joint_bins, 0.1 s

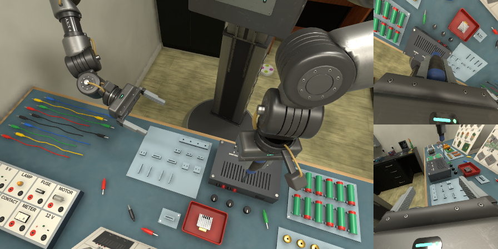R joints 80 39 -121 91 10 40 -114, 513 -86 167, -11 96 -25, 99 12 0, 110. L joints 111 29 -115 100 -73 16 11, 538 238 238, 0 0 -100, 53 -85 0, 29. Torso joints 780. Base. Camera 777 200 719, -45 -28 -85, -50 86 -2

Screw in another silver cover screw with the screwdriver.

127 128 128 127 128 128 128 254 129 128 124 129 131 128 141 0 130 128 128 128
